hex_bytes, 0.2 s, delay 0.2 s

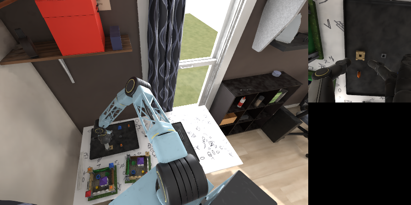R -398 1140 588, 1 100 0, -26 1 97, 49, tips 0 -37 175, 30 122 160, 0 35 178, -30 124 157. Base. Camera 1230, 0 72 69, 100 0 0

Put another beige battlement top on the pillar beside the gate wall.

800800853800800800AD9800800800800800800800800800800800800800800800
